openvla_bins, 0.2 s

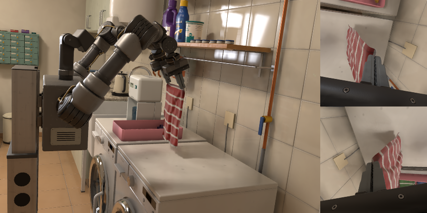R 103 -97 1478, 32 87 36, -88 42 -24, 2. L 42 -137 1637, 34 89 31, 90 -40 19, 2. Base. Camera 1375, 8 -98 -18

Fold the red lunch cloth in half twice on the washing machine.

132 126 128 124 132 124 3 132 129 129 127 122 122 0 128 128 128
